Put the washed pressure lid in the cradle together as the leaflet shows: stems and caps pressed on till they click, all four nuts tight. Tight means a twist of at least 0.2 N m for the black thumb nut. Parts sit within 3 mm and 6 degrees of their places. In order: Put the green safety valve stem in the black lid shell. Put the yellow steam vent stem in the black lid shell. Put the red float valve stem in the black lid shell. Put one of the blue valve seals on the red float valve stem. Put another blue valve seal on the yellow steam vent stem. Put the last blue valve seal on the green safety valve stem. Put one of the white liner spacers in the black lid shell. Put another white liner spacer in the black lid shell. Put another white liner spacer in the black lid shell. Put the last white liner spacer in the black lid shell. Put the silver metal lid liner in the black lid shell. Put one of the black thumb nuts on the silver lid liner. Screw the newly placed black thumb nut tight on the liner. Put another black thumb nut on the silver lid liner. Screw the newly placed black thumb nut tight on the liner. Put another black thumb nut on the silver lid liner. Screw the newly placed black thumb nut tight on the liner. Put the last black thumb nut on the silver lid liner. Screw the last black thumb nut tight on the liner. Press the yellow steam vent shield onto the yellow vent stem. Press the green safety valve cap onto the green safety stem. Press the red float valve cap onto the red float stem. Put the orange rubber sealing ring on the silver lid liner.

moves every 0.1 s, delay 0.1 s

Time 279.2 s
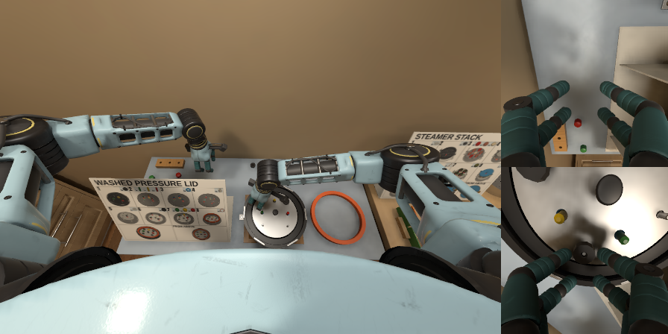C561 R504657305493600504453500412028t518478631i519522631m481518629r481482629e580577292 L453641335500600500496500400034t518525631i519475631m481475631r481525631e396557293 E500560

R500500489500433500500t500505500
R501501491500448500500t500502500i500496500r500502501
R501501494500470500500t500505498i500494498m500494498r500505498
Rt500514494i500480491m500481491r500518491
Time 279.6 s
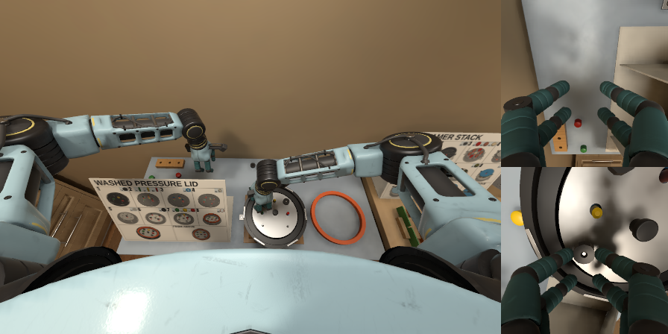C561 R504657301492600497535500406023t519480631i519519631m481517631r481483631e578572295 L453641335500600500496500400034t518525631i519475631m481475631r481525631e396557292 E500560

R501499498500497500500t500519492i500473487m500474486r500525487
Rt500512496i500483493m500488495r500512495
Rt500507498i500489497m500501501r500500501
R500499500500511500500t500509497i500487495m500498500r500502500
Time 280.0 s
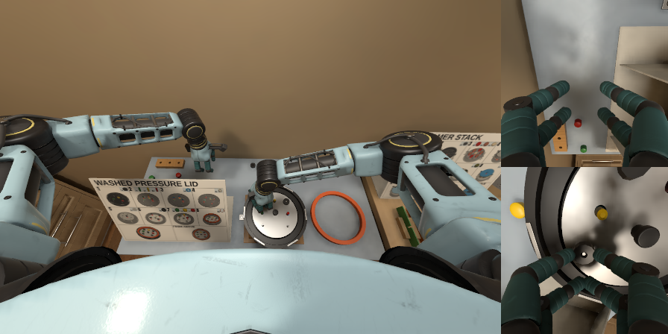C561 R504658301492600497541500409020t519482630i519517630m481506626r481494626e578572296 L453641335500600500496500400034t518525631i519475631m481475631r481525631e396557292 E500560

R500499503500530500500i500486495m500497499r500503499
R500500506500549500500m500496498
R501500508500563500500e504512493
R503500509500570500500t500512495i500482492m500493496r500507496
